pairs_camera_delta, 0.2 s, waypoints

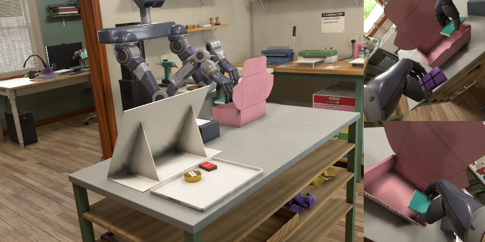R 213 -110 1866, 7 96 27, 78 11 -62, 53, tips 15 12 124, 21 80 126, 4 81 125, -13 81 121, -28 77 109. L 252 -199 2093, 9 96 27, -62 -16 77, 41, tips 15 -18 124, 21 -74 125, 4 -73 125, -13 -72 121, -27 -69 109. Base. Camera 1385, -9 -96 -27

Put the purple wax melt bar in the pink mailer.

R: position x=+41 y=+19 z=+7 rotation rx=-0.3 ry=+2.5 rz=+0.3 grip=-15 thumb thumb_x=-1 thumb_y=+18 thumb_z=-2 index index_x=+0 index_y=-8 index_z=+0 middle middle_x=+1 middle_y=-6 middle_z=-1 ring ring_x=+1 ring_y=-4 ring_z=+0 little little_x=+0 little_y=+0 little_z=+0 | L: position x=+0 y=+0 z=+0 rotation rx=-0.1 ry=+0.0 rz=+0.1 grip=-14 thumb thumb_x=+0 thumb_y=-12 thumb_z=-2 index index_x=+0 index_y=+5 index_z=-1 middle middle_x=+0 middle_y=+5 middle_z=-1 ring ring_x=+0 ring_y=+2 ring_z=-1 little little_x=+0 little_y=+0 little_z=+0 | base forward=+0 left=+0 turn_left=+0.0
